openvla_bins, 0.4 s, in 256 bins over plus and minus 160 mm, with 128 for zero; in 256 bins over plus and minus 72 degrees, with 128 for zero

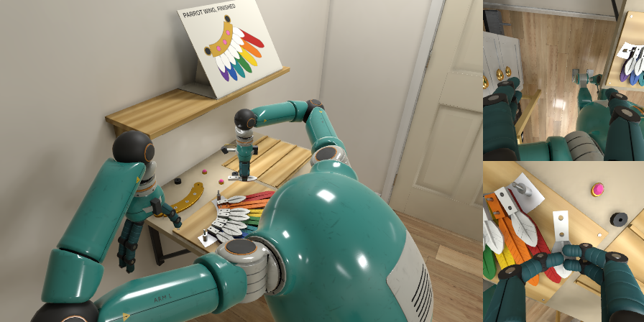R 11 61 1233, 0 85 53, 0 -53 85, 0, tips 0 -8 129, 12 7 131, -12 7 130. L -195 178 737, 1 85 53, 58 -44 69, 126, tips 0 75 145, 12 -74 147, -12 -74 147. Base. Camera 774, -2 -85 -53

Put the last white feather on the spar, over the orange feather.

107 169 79 128 117 121 0 128 128 128 128 128 128 128 128 128 128 128 128 128 128 128 255 128 128 128 128 128 128 128 128 128 128 128 128
